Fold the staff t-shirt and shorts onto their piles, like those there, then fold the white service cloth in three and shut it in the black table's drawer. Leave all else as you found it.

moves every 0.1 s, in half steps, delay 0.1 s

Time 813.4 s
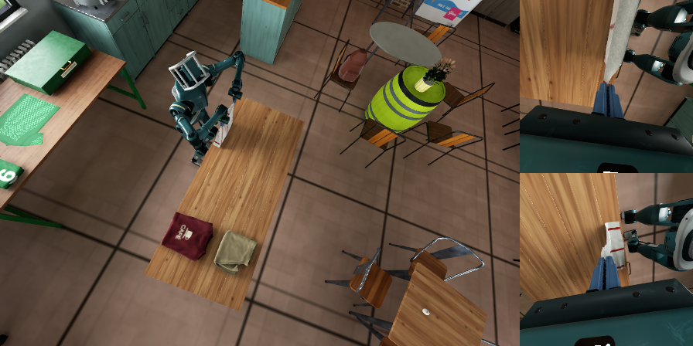C568 R483895497495600504407494536002e437847438 L505895559495600502406495535002e510844634

R538538484 L540538485e510512485
R538536484501500503500 L540536485500500500500
R540536485 L540536485
R540538485 L540538485
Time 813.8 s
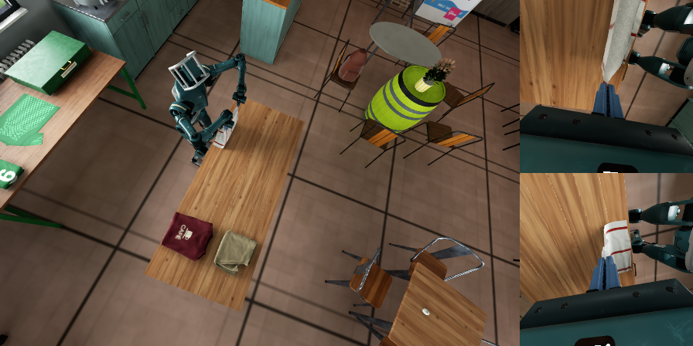C568 R491903494493600504407492536002e441852439 L514903556494600502407494535002e512848631

R540536485 L540538485502500501500
R540536485 L538538484
R539540487 L538538484
R539542487 L538540484
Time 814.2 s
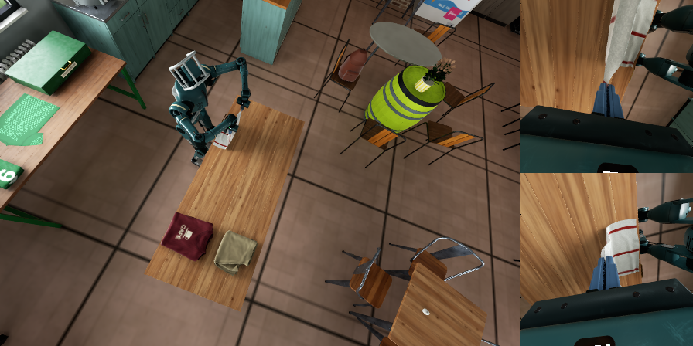C568 R500911490493600504407492536002e445856440 L523911553493600503407493535002e515852626

R537540486499500497500 L537540486498500496500
R537540486499500494500 L539538487e505512484
R538540484e515512510 L539538487498500496500
R540538485498500496500 L537538486499498494500
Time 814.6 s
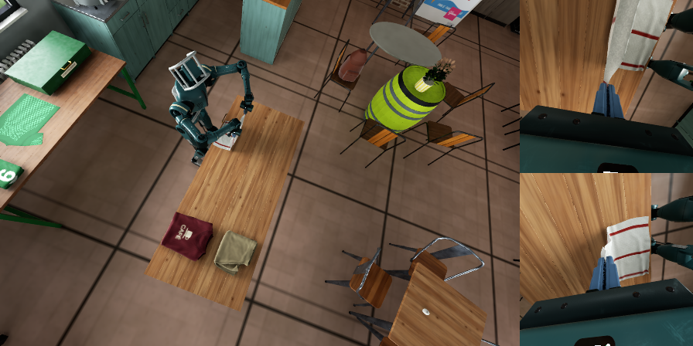C568 R507919488495600504407494536002e449861442 L530919550495600502407494535002e517856622

R536534488499500494500 L535538486499498494500
R521522492 L523524491
R507508497
hold
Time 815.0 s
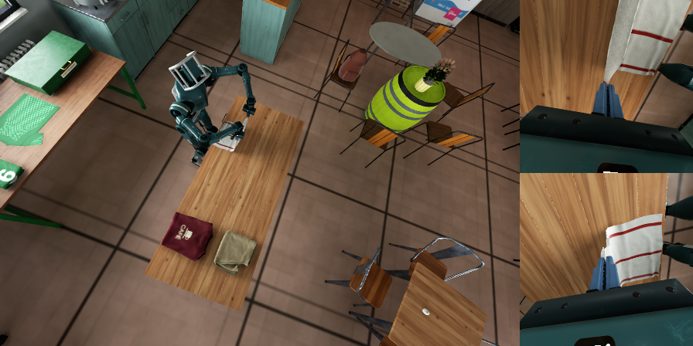C568 R515926485497600503407497536002e452864444 L537926547498600502406497535002e518860619

hold
R518516495498500499500 L516516494498500499500
R534532488498500496500 L532534487498500496500
R542542486498500496500 L538542484498500496500
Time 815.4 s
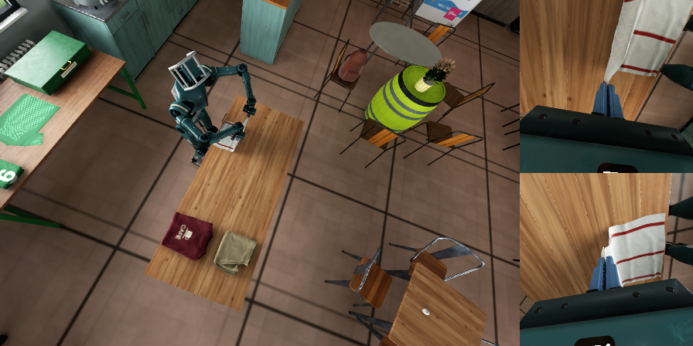C568 R517929484498600502407498536002e453864444 L539928547499600501406499535002e518860618

R540540485499500494500 L539540487499500494500
R537540486499500494500 L537542486499500494500
R537540486499500494500 L537542486499500494500
R540542485498500496500 L537542486498500496500
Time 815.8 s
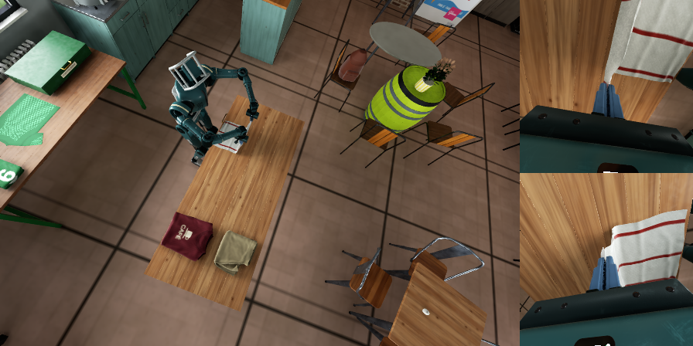C568 R525937481501600501407501537002e457869448 L548937543502600500406502535002e520866613

R537540486498500496500 L537540486498500496500
R536540488499498494500 L538540484497500493500
R536540485497498493500 L537540486e499520471
R536542485497500493500 L536542485497500493500
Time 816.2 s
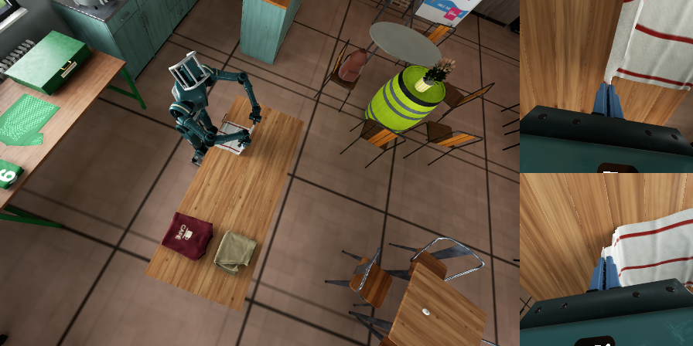C568 R534946478504600500407504536002e461874452 L556946540505600498406505535002e520872607

R537542486498500492500 L537542486496500491500
R536544488496500491500 L536544488496500491500
R534544488495500490500 L534540488496500491500
R528536489496500491500 L528534489496498491500
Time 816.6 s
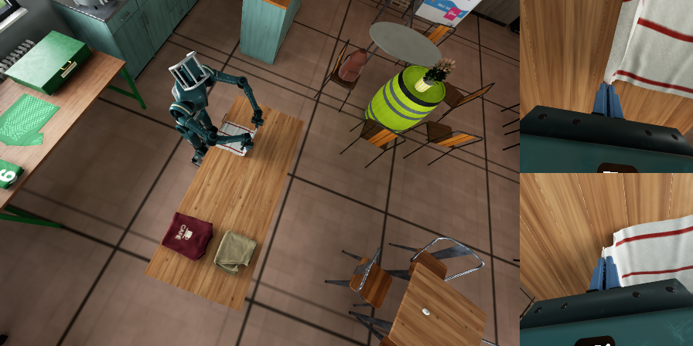C568 R542956475510599498407510536002e464881457 L564956537510599496407511535002e519878601

R517524492498500492500 L520524494498500492500
R501514498 L503514499
R485508505 L485508505498500499500
R472508511 L472508511
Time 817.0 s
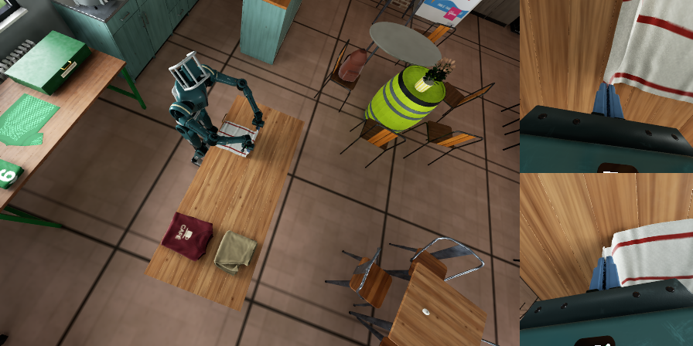C568 R544961474514599496408515536002e465884459 L566961536515599495408516535002e519882598

R465510514 L465512514e503488528
R463514514 L463514514
R464516512 L464516515
R466520512501500503500 L466520512501500503500
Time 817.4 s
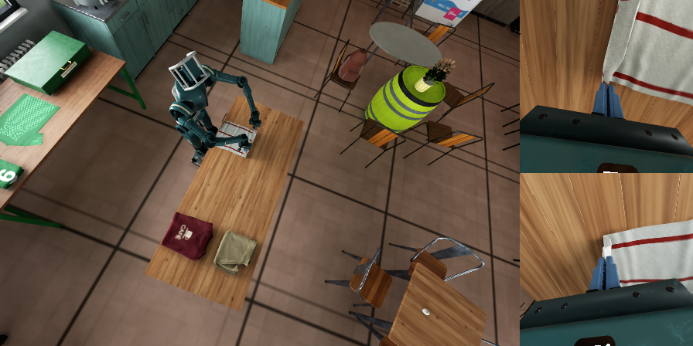C568 R537963476515599496408515536002e462884454 L560963539515599494408516535002e519880604

R471522512501500506500 L469524511501500506500
R472528511503500507500 L472528511503500507500
R472530511503500507500 L472530511503500507500
R472534511503500507500 L472532511503500507500
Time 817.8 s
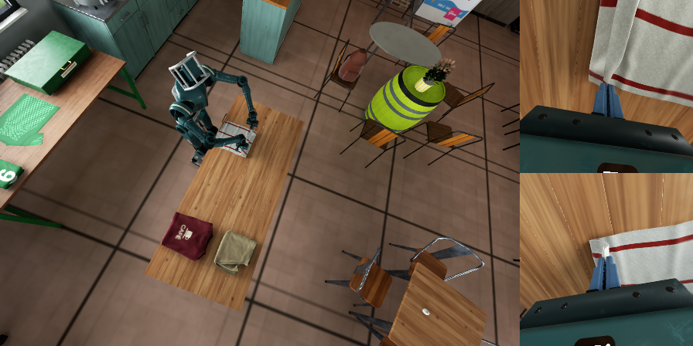C568 R530969479511599497407511536002e460885452 L552969542511599496407512535002e519882607

R474534512503500507500 L474532512503500507500
R474532512503500507500 L474534512503500507500
R472532511503500507500 L472532511503500507500
R470532510502500508500 L472530511503498507500
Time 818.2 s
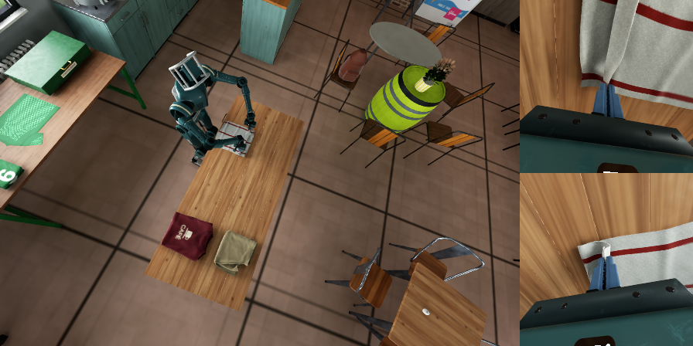C568 R524976482506600500407506536002e459889452 L546976544506600498407507535002e519886608

R472528511502500508500e501506503 L472530511504498509500
R477524509503498507500 L477524509502500508500
R486516508503498507500 L482518505501500506500e498504499
R491510504
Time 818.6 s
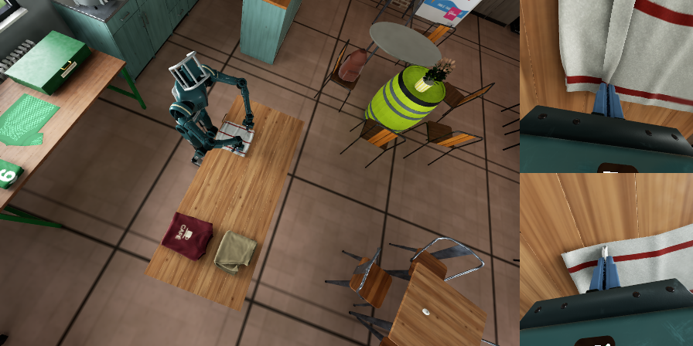C568 R519982484500600501407500536002e459891452 L541982546501600500406501535002e518889608

L498502499
hold
hold
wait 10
R494502501 L495502504
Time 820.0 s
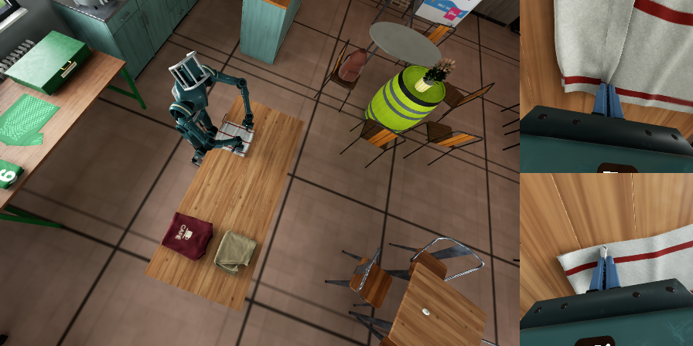C568 R518982484499600502407499536002e459892453 L540982546500600500406500534002e518889607

R486504503 L488502507
R481504504 L482504510502502501500
R476504508500500500500 L477504509
R474506507 L475506510
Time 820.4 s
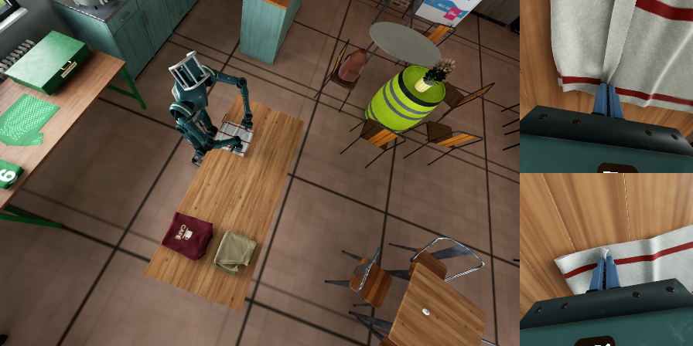C568 R515983485499600502407499536002e458892452 L537983548500600500406500535002e518889609

R472506506 L478506512
R478504505 L482504510
R483504504500502500514 L486502508500500500515
R489504502500502500506 L491502504500500500506
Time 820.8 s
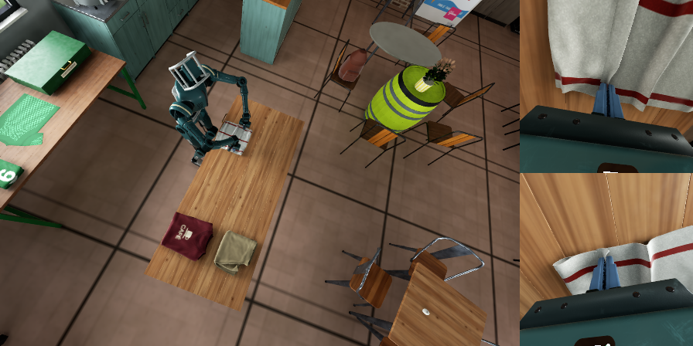C568 R510984486500600502407499536002e455891449 L533984550500600500406500535003e518889611

R494502501500500500513 L494500501500500500511
R496500502 L494500501
R496500502500500500514 L496500502500500500515
R496500502 L496500502
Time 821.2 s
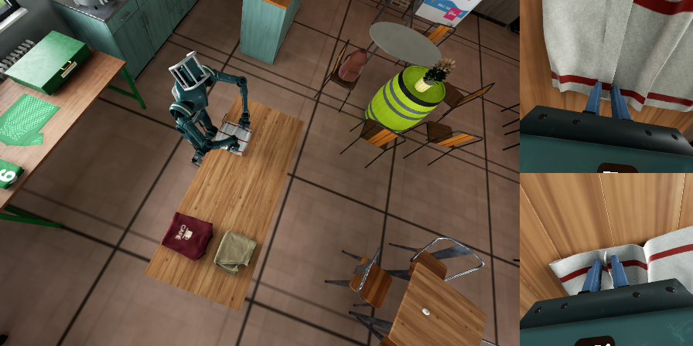C568 R508984486500600502407499537022e455891448 L532984550500600500406500535022e518889612

R494500501 L494500501
R491500504 L491502504
R484500506 L484502506
R475500510 L475502510e501494506
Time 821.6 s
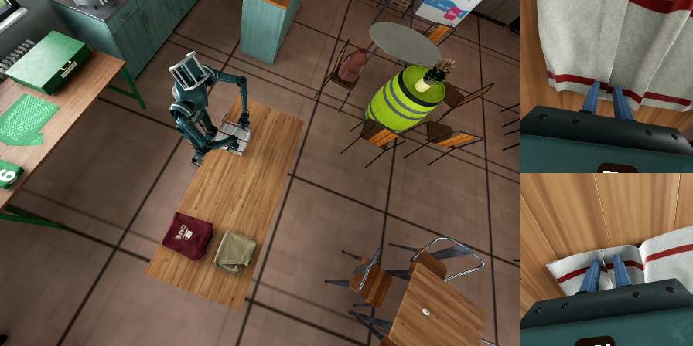C568 R506985487500600502407499537024e454891448 L530984551500600500406500535025e518889613

R469502511500500500505 L468502513500500500504
R465502514 L465500514
R463502514 L464498515
R463500514499500502497 L464498515500500500497
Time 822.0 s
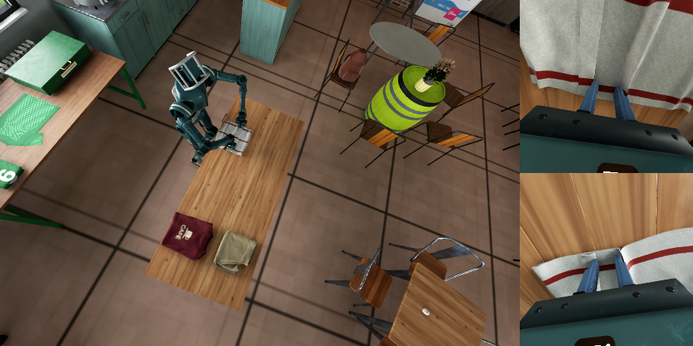C568 R500985490500600502407499537029e452891446 L523984554500600500406500535029e518888616

R463498514499500502490 L463498514
R465496514500500500503 L465498514500500500503
R466492512500500500514 L468494513502500501507
R469486511 L469486511
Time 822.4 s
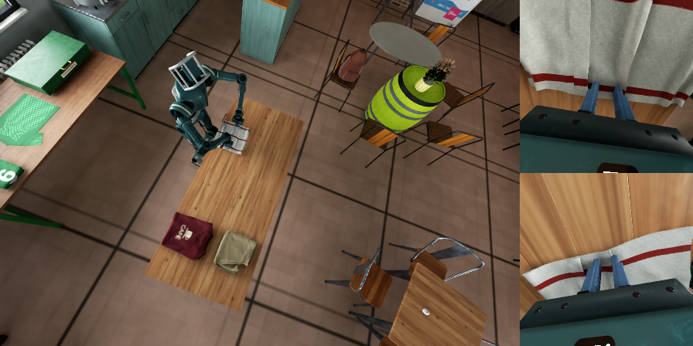C568 R492984493500600501407499537025e450891444 L515984557500600500406500535032e518887619

R469480511500500500507 L470478510500500500503e501486510
R469478511 L469476511e501480513
R469478511502500501503 L469478511500500500503
R469480511 L469480511
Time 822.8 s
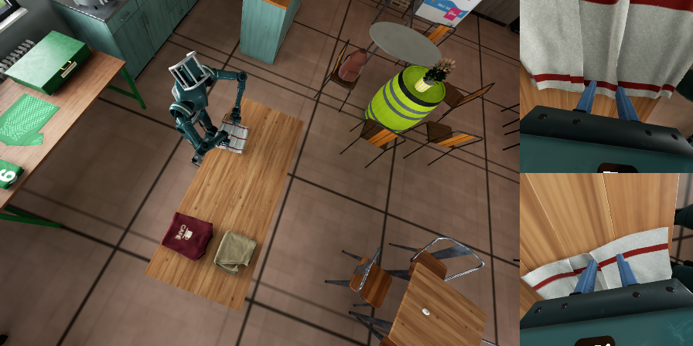C568 R485980495500600501407499537039e447889441 L509979559501600500406500535039e518884622

R471482512 L468482513499500502503
R468484513 L467484515
R466486512499500502505 L467486515502500501503
R466486512 L466486512
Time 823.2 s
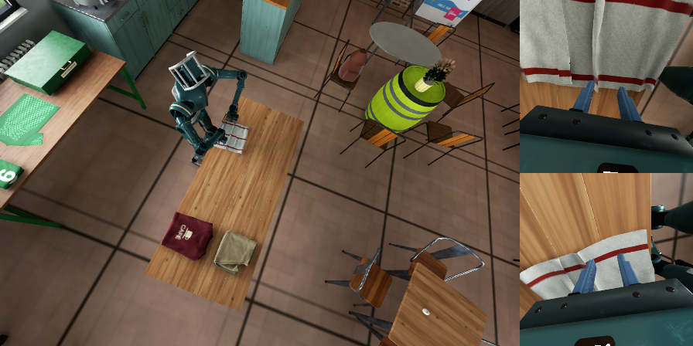C568 R478976498499600502407499537043e445888439 L502975562500600500406500535045e518883625

R468488513e498492496 L467488510500500500500
R474490512500500500500 L475490510
R483494508 L481494507
R491498504 L491496504
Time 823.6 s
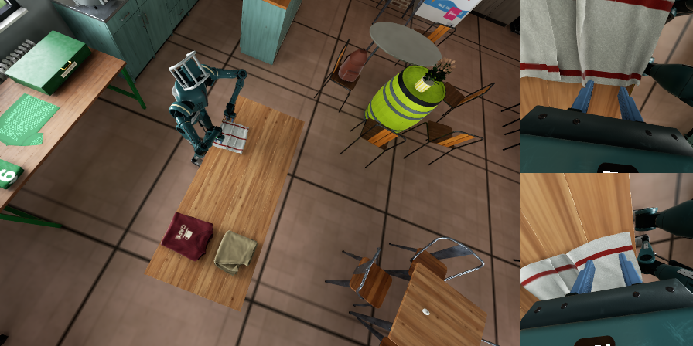C568 R472974500499600501407499537044e444887438 L496973564500600500406500535045e517882627

R496500502500500500505 L496500502500500500505
hold
R500500500 L500500500500500500497
R500500500500500500497
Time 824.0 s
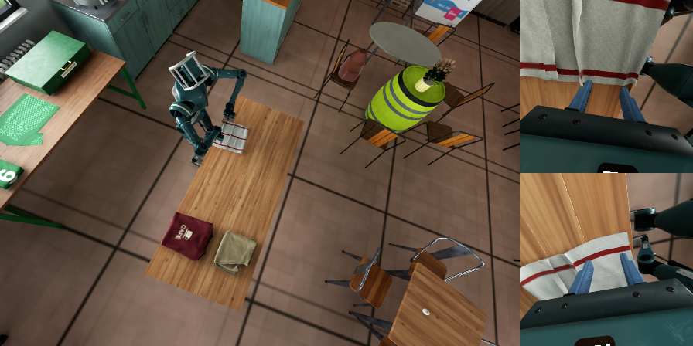C568 R471973501500600501407499537049e444887438 L494973565500600500406500535050e517882627

hold
R500500500
hold
hold
R518500495500498500500 L510500495500498500500
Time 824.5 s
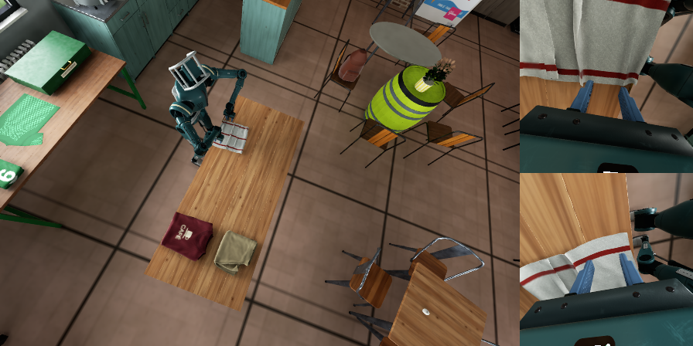C568 R471973501500600501407499537046e444887438 L495973565500600500406500535047e517882627

R536502488500496500497 L521502490500496500497
R555504481500496500507 L533502485500496500507
R564504477500496500500 L540504483500494500500
R562504480500494500500 L538508481500492500500e504498483
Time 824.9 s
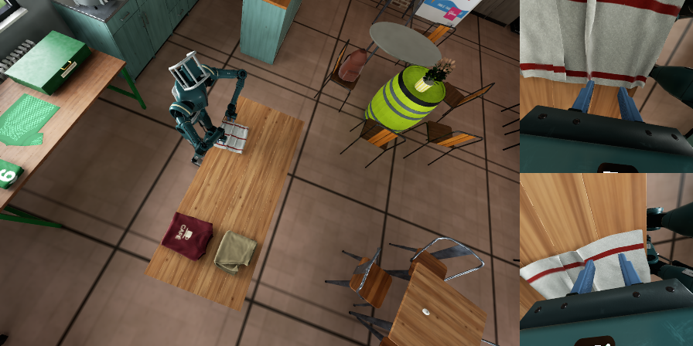C568 R480974498499600501406499534043e445886439 L500973562500600500405500533044e517882626

R553508484500494500497 L529512485500492500497e504496486
R538510489500494500500 L523512491500494500500e501504487
R524514492500494500500 L513516494500494500500
R512526496 L507528497
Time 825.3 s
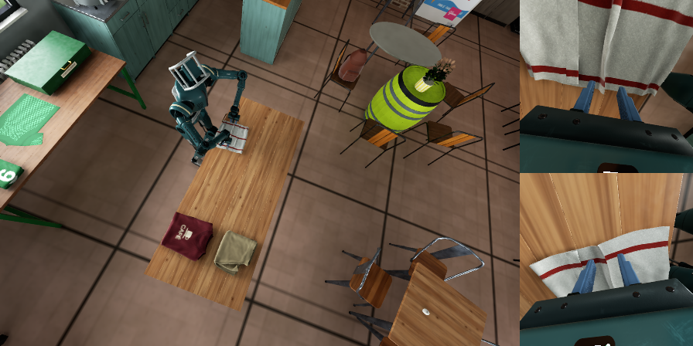C568 R490976495499600501405498530040e449886442 L506975559500600501404500527041e518882623

R506536499 L504538498500498500500
R500540500 L500542500
R500534500 L500534500
R500520500 L500520500
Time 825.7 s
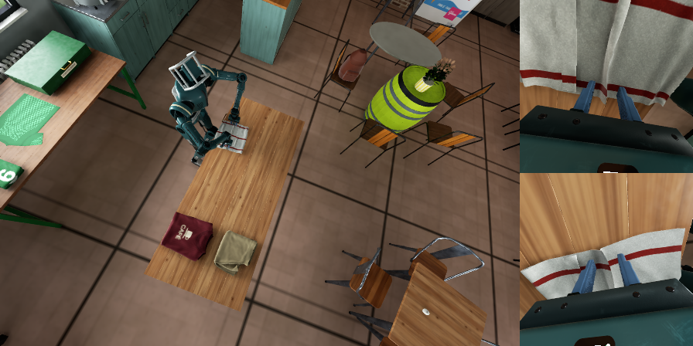C568 R491982494499600501404498529040e450890444 L507982559500600501403500526041e518887621

L500506500
hold
hold
R500502500
R500504500 L500502500
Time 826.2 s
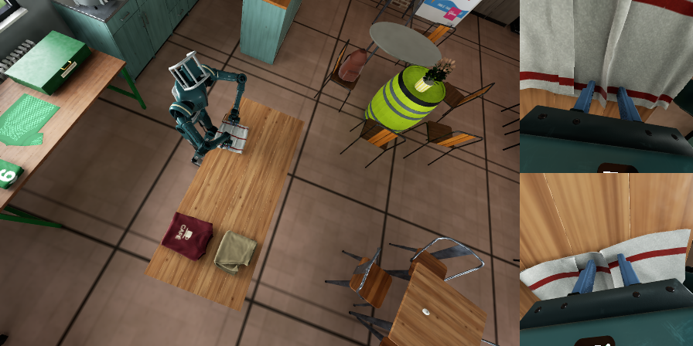C568 R491985494499600501404499529040e450891444 L506985559500600501403500526041e517888621

R500504500 L500504500
R500504500 L500504500
R500506500 L500504500
R500506500 L500506500
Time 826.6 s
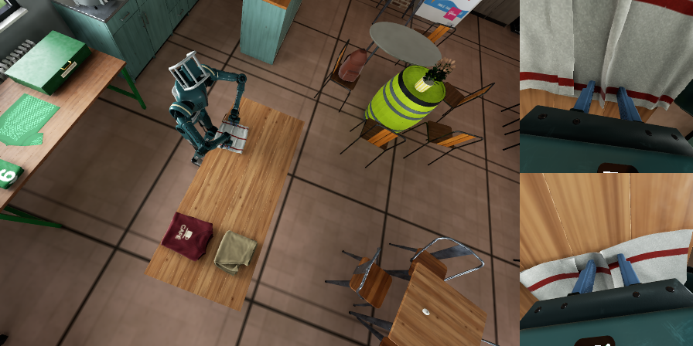C568 R491986494499600501404499529040e450892444 L506985559500600501403500526041e517889621

R498506499502500501494 L500506500500500500494
hold
hold
R497506501500500500500
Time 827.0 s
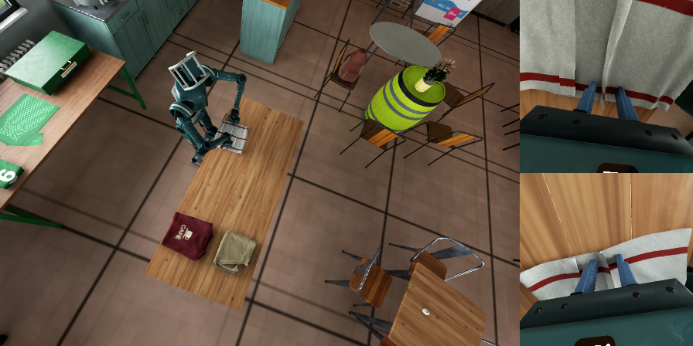C568 R492986494499600502404499529034e450892444 L506985559500600501403500526035e517889620

R497506501500500500494 L500504500500500500494
hold
L500504500500500500497
hold
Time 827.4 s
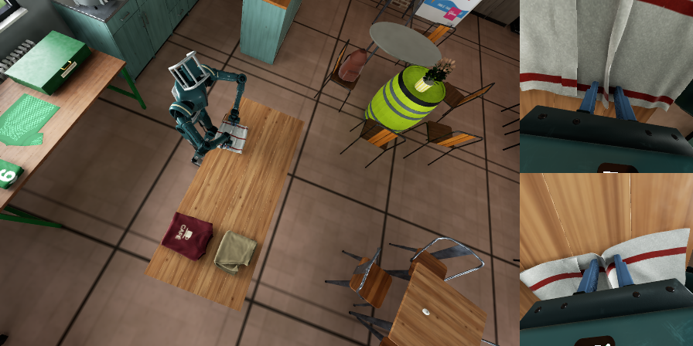C568 R491986494499600501404499529029e450892444 L506985559500600501403500526026e517889620

R498504499502500501494 L501504503499500502497
hold
L500504500500500500497
L500506500500500500490
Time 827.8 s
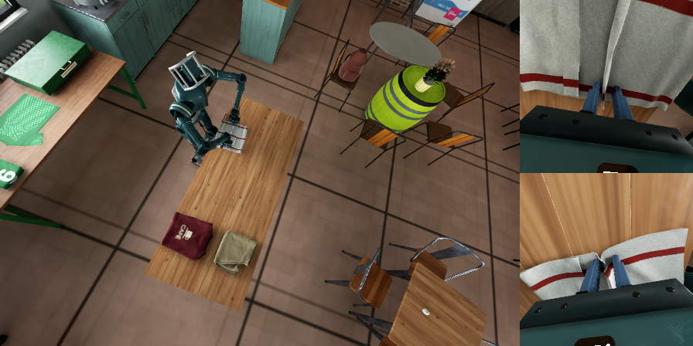C568 R491986494499600502404499529023e450892444 L506985559500600500403500526021e517889621

R498506499499500502494 L500506500502500501497
L499504502
R497506501
hold
hold
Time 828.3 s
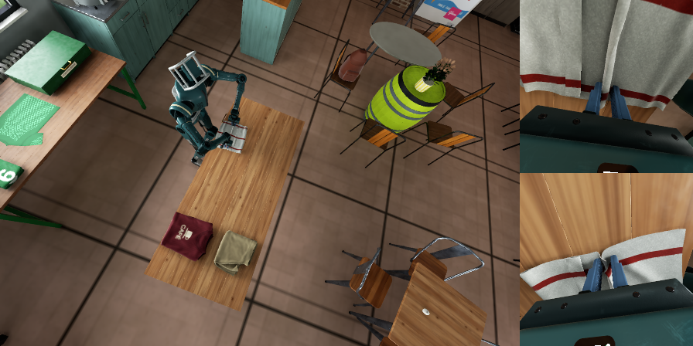C568 R491986494499600501404499529017e450892444 L506985559500600501403499526018e517889620

L502506501
R497504501
hold
R499506502
L501504503
hold
L500506500500500500497
L500506500500500500491
R497504501
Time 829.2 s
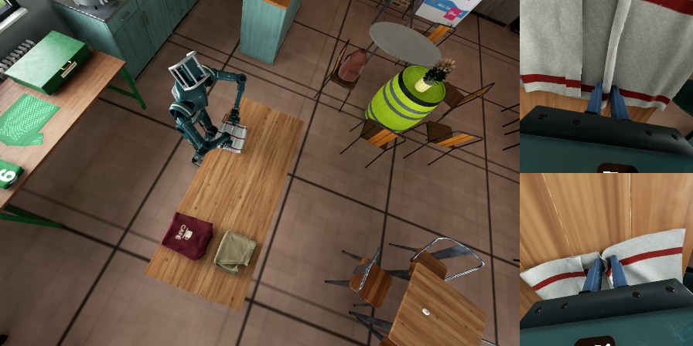C568 R491986494499600501404499529017e450892445 L506985559500600500404500526011e517889621

L501504503500500500508
hold
R500506500
hold
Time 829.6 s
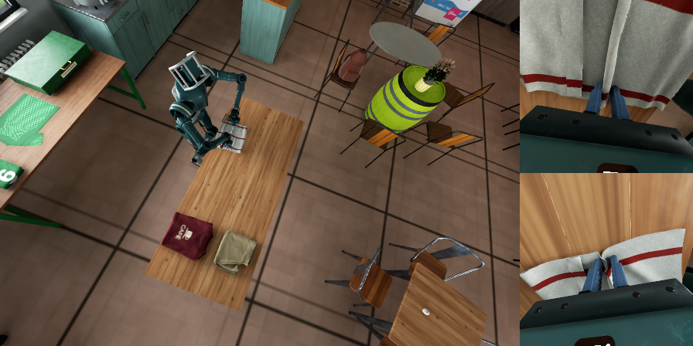C568 R491986494499600501404499529017e450892444 L506985559500600500404500526017e517889621

R497506501500500500495 L500506500500498500495
hold
hold
R498504499502500501497
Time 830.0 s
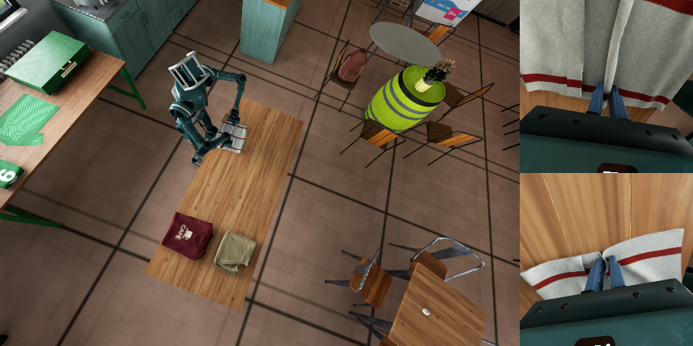C568 R491986494499600501404499529012e450892445 L506985559500600500403500526012e517889621

L499504502502500501497
R498506499 L499504502502500501509
R498506499500500500497 L501506503500500500497
hold
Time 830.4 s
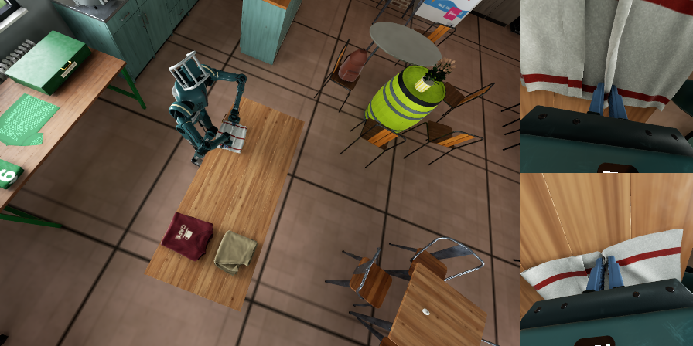C568 R491986494499600502404499529009e450892444 L506985559500600501403500526010e517889620

R497506501502500501504 L499506502500500500497
hold
R497506501499500502495 L500504500500500500495
hold
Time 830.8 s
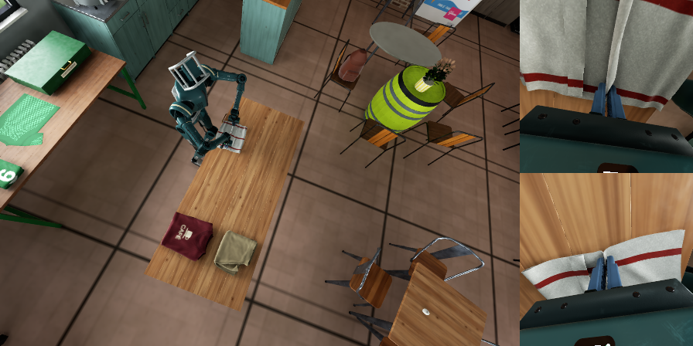C568 R491986494499600502404499528005e450892444 L506985559500600500403500526006e517889621

L499506502
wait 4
L502504501
hold
hold
R498490499502502501500 L503492499
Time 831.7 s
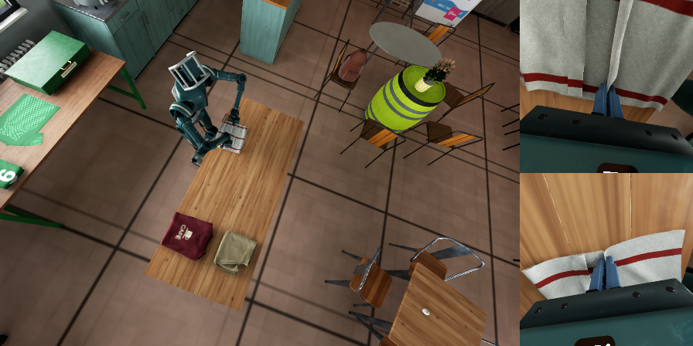C568 R491986494499600501404499528003e450892445 L506985559500600500403500526003e517889621

R499474497 L508476498502502501500
R504452493500502500500 L513454494
R509438494500502500500 L518440495500502500500
R512434493499504497500 L523436493498504499500
